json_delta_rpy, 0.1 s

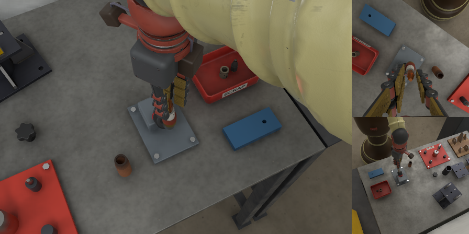R 657 184 171, 0 1 -100, -80 60 1, 23. Camera 366 206 714, 43 -5 -90, -14 -99 -1

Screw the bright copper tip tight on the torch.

{"arm": {"position": {"x": -0.1, "y": -0.6, "z": 0.0}, "rotation": {"roll": -0.2, "pitch": 0.2, "yaw": 11.3}}}
